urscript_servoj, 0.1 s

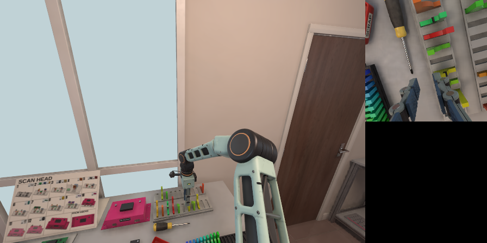R joints 32 43 43 97 -35 55 -65, 545 -10 132, -1 0 -100, 100 -1 -1, 27. Torso joints 453. Base. Camera 12 117 757, 94 -18 -28, -19 -98 0
servoj([0.5531, 0.7493, 0.7523, 1.6944, -0.6078, 0.9556, -1.1315])
rq_move(205)
set_torso([0.453])
set_base([0.000, 0.000, 0.0000])

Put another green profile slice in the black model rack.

servoj([0.4524, 0.8233, 0.7399, 1.5543, -0.6240, 1.0126, -1.0984])
rq_move(204)
